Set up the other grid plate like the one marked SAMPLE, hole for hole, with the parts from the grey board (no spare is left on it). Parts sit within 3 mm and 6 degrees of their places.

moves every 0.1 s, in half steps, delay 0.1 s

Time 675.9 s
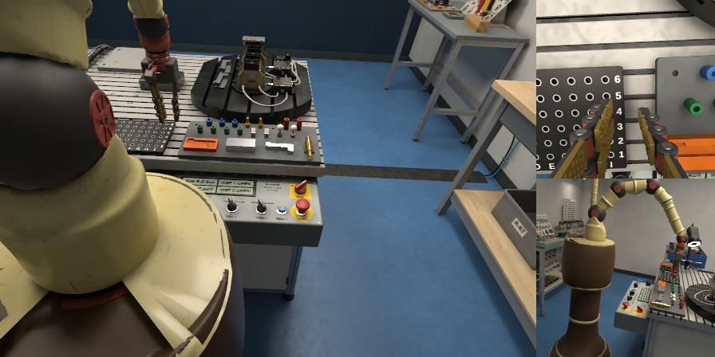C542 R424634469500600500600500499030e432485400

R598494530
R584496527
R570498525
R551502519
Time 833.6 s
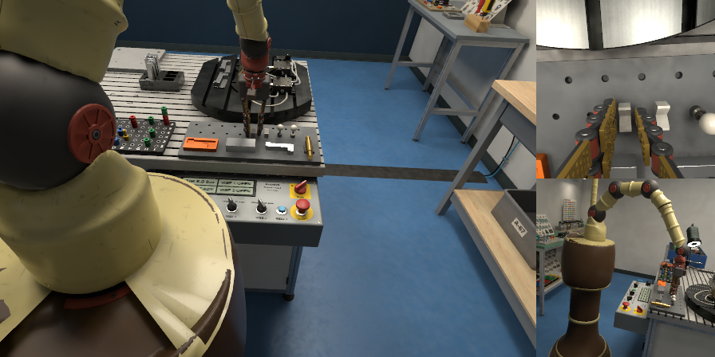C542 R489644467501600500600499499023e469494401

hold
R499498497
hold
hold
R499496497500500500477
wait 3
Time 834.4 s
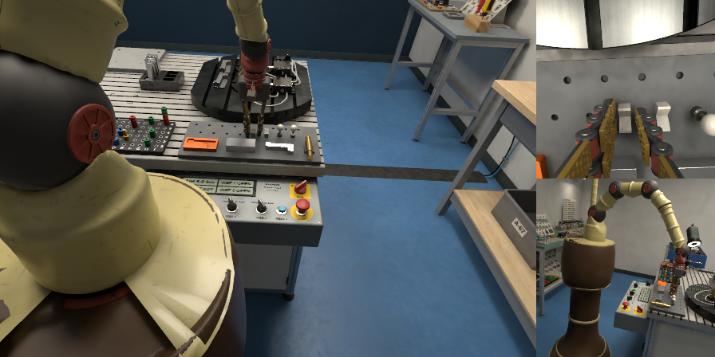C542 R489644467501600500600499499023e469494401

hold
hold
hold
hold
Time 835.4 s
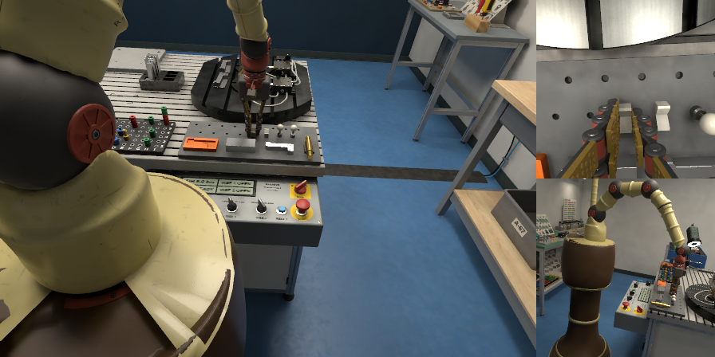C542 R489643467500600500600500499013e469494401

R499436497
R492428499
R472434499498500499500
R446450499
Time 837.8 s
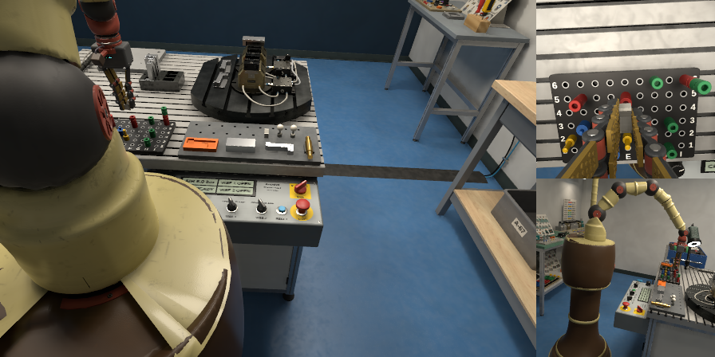C542 R387626472502600500600498499013e413487397

R445496501
R454496500
R465498501
R475504498
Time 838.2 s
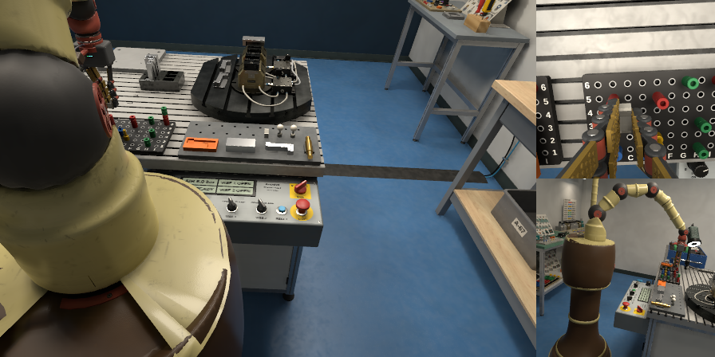C542 R375626472502600500600498499013e406490397

R486508498
R494510500
R498510499
R502510496
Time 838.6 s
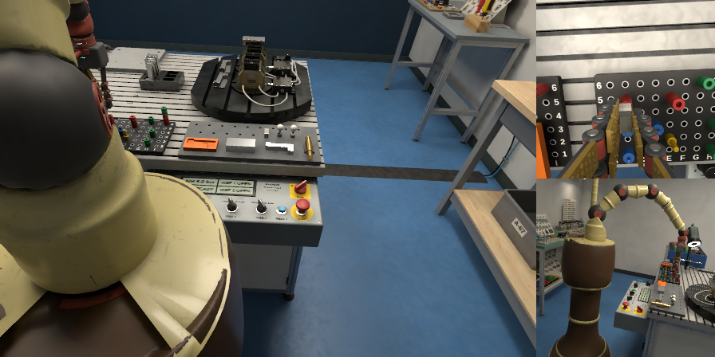C542 R370628473501600500600499499013e404492398

R502506496
R502504496
R501502498
hold
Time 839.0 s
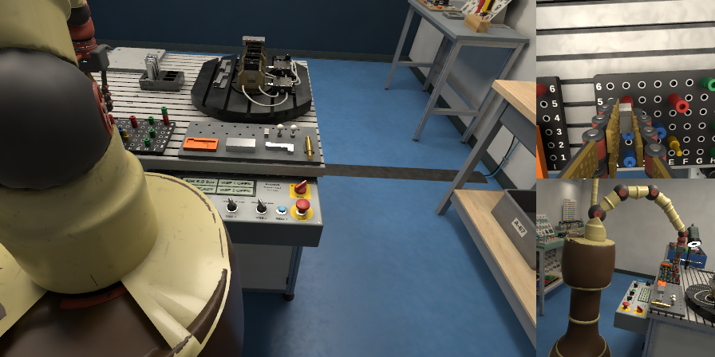C542 R370630472501600500600499499013e403494398

R503498499
hold
hold
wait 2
R505496498
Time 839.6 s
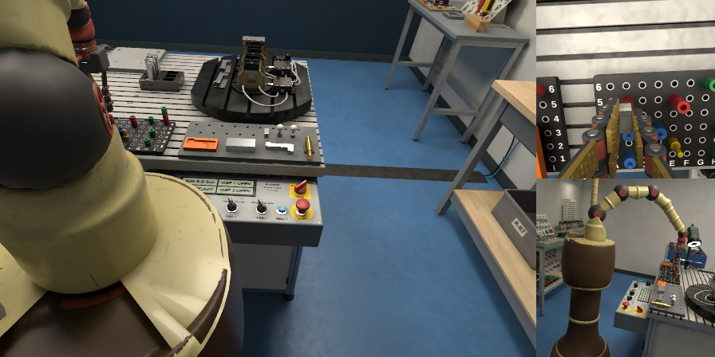C542 R370631472501600500600499499013e403494399

R507496499
hold
hold
hold
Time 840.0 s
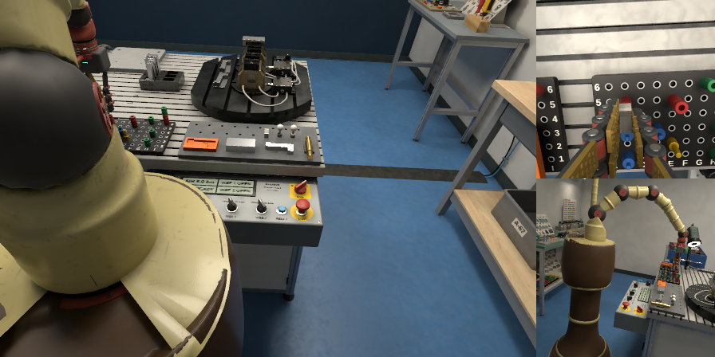C542 R371631473501600500600499499013e404494399

hold
R501498498
R502500496
R503502497
R503502497
R503502497
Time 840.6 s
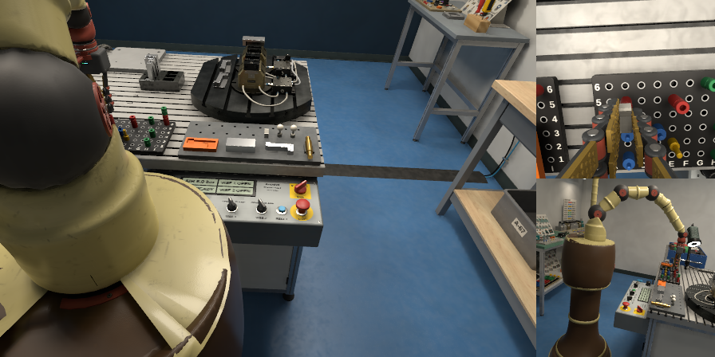C542 R371632472501600500600499499013e403494399

R502502496
R502502496
R503502499
R503502499
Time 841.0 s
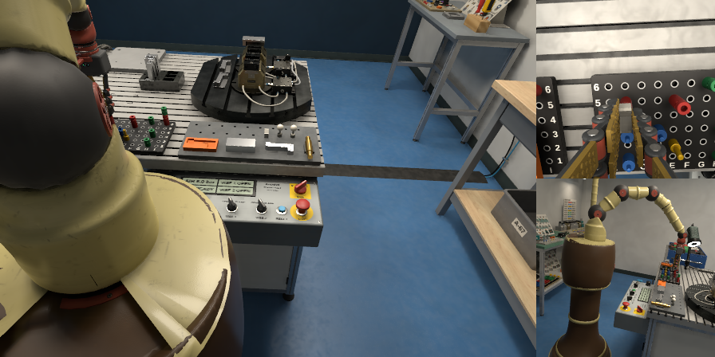C542 R371633472501600500600499499013e403495399

R503504497
R503504497
R502504496
R501502498
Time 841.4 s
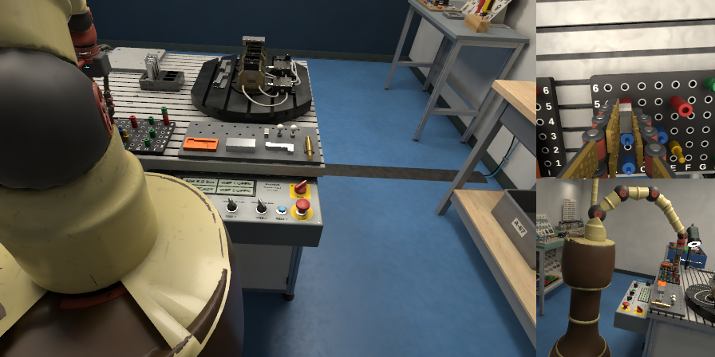C542 R371634472501600500600499499013e403496399

R503502499
hold
hold
hold
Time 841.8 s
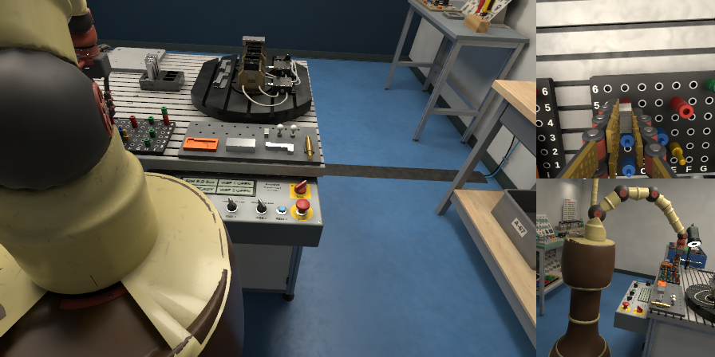C542 R371635472501600500600499499013e403497400

R502500496500500500514
R502500496500500500509
hold
hold
R503500497
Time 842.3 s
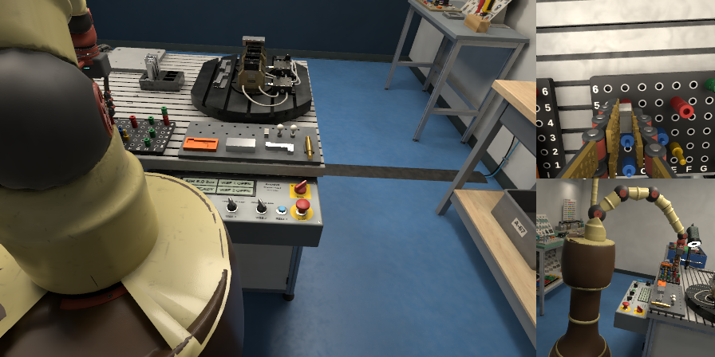C542 R371635472502600500600498499014e403497400

hold
hold
hold
R503492497
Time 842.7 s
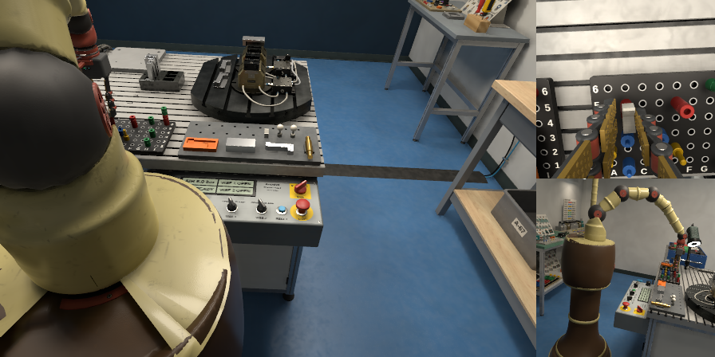C542 R371635472501600500600499499022e403497400

R501482498
R503466499
R507454499
R529458497
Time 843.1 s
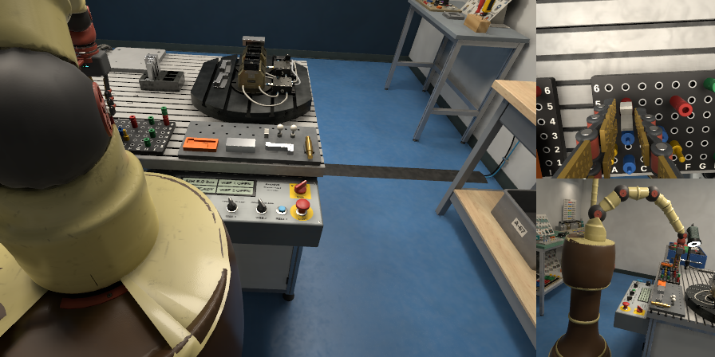C542 R370633472501600500600499499022e403495399

R554470495
R586486492
R604490496
R614494496
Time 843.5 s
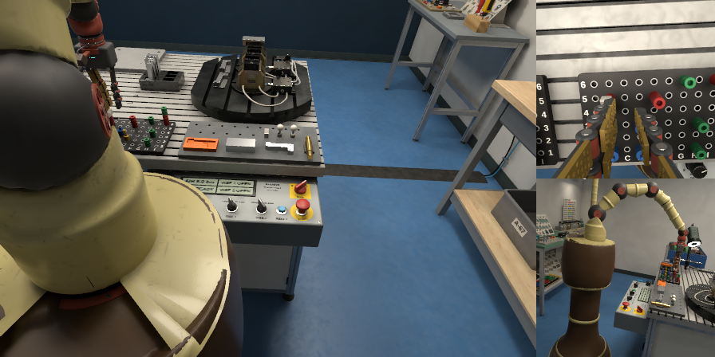C542 R380627472501600500600499499022e409489397

R615496494
R613496493
R612496491
R612498491
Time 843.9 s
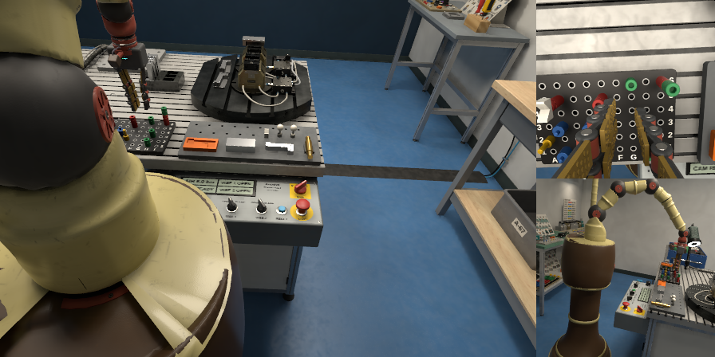C542 R402627471501600500600499499022e421484397

R613496493
R613498493
R613496493
R613496493
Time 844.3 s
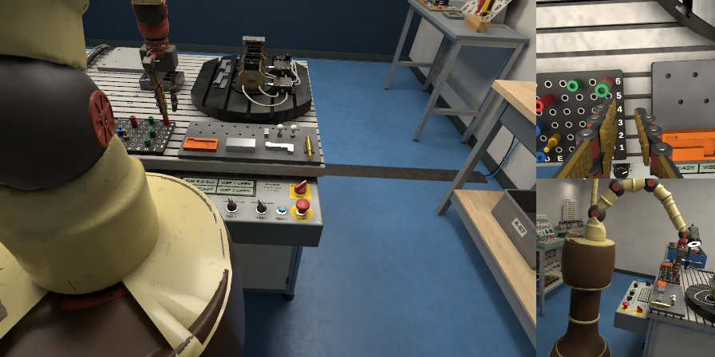C542 R425627470501600500600499499022e433482397

R613496493
R612498492
R612498492
R613498493
